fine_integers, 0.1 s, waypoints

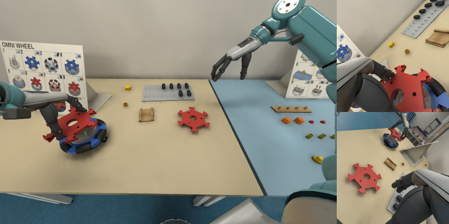R 499 -419 167, 0 0 -100, 34 94 0, 96, tips 15 -10 124, 24 104 125, 6 104 126. L 541 164 111, 1 -1 -100, -91 41 -1, 95, tips 15 10 124, 24 -99 126, 6 -99 126. Base. Head -23 44. Camera 202 -32 383, 66 -27 -70, -38 -92 0
49898,-41942,16708,-5355,-30938,50,9600,1536,-1035,12360,2411,10438,12479,632,10439,12552,54116,16374,11059,-17011,26354,-200,9470,1522,1034,12362,2413,-9945,12620,606,-9926,12562,0,0,0,-3935,7733

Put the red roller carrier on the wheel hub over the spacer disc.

49882,-41935,16721,-5294,-31008,-14,9551,1517,-1043,12390,2417,10434,12482,634,10420,12554,53980,16014,10959,-17076,26339,-231,7989,1640,-1175,12759,2371,-9031,12730,596,-9159,12589,15,27,6,-3907,7734
